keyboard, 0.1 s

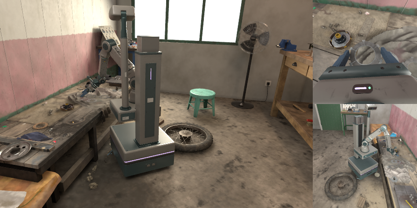R -662 653 1944, -78 61 -14, -18 0 98, 96. Base. Camera 750, 1 35 94, 100 -3 0

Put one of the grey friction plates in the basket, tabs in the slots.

> a12 s19 q4 x10
